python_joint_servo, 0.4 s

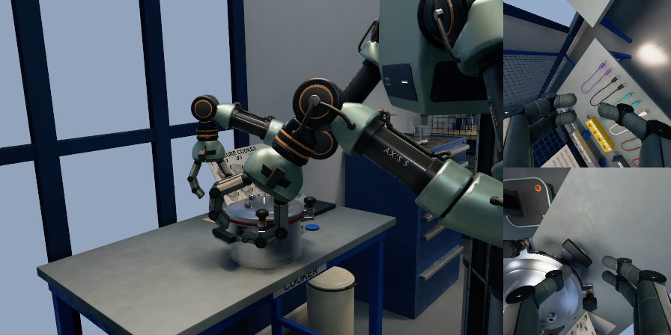R joints 30 6 82 5 -113 0, 561 -275 241, 0 0 -100, 100 -2 0, 41, tips 0 -30 146, 12 28 147, -12 28 147. L joints -12 28 141 19 -90 22, 436 282 320, 58 0 -81, -81 0 -58, 25, tips 0 22 130, 12 -20 131, -12 -20 130. Torso joints 943. Base. Camera 355 923 556, 7 -98 -20, -100 -7 -4
right.servo_j([0.530, 0.097, 1.432, 0.090, -1.965, 0.007])
right.gripper.move(0.041)
right.move_thumb(0.000, -0.030, 0.146)
right.move_index(0.012, 0.028, 0.147)
right.move_middle(-0.012, 0.028, 0.147)
left.servo_j([-0.208, 0.492, 2.467, 0.327, -1.573, 0.376])
left.gripper.move(0.025)
left.move_thumb(0.000, 0.022, 0.130)
left.move_index(0.012, -0.020, 0.131)
left.move_middle(-0.012, -0.020, 0.130)
torso.move(0.943)
base.move(0.000, 0.000, 0.000)

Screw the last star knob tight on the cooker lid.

right.servo_j([0.538, 0.096, 1.415, 0.089, -1.958, 0.005])
right.move_index(0.012, 0.029, 0.147)
left.servo_j([-0.198, 0.480, 2.457, 0.324, -1.578, 0.364])
left.move_index(0.012, -0.021, 0.130)
base.move(-0.101, 0.019, 0.001)
